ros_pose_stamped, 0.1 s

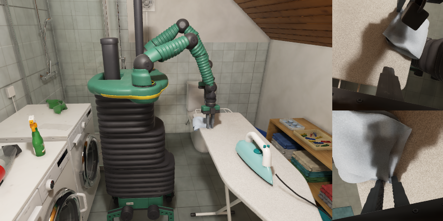R 479 -98 894, 3 -10 -99, 99 15 1, 19. L 489 90 999, 0 -18 -98, -100 -1 0, 0. Base. Camera 117 -1337 1524, 5 92 -38, 100 -6 0
right_pose: {position: {x: 0.4788, y: -0.0976, z: 0.8939}, orientation: {x: 0.652, y: 0.756, z: -0.028, w: 0.043}}
right_gripper: {position: 0.0187}
left_pose: {position: {x: 0.4893, y: 0.0900, z: 0.9994}, orientation: {x: 0.708, y: -0.700, z: 0.062, w: 0.063}}
left_gripper: {position: 0.0000}
base: {forward: 0.0000, left: 0.0000, turn_left: 0.000}

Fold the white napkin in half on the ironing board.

right_pose: {position: {x: 0.4770, y: -0.0984, z: 0.8945}, orientation: {x: 0.651, y: 0.757, z: -0.033, w: 0.040}}
right_gripper: {position: 0.0182}
left_pose: {position: {x: 0.4896, y: 0.0897, z: 0.9993}, orientation: {x: 0.709, y: -0.700, z: 0.062, w: 0.063}}
base: {forward: 0.0000, left: 0.0001, turn_left: 0.000}
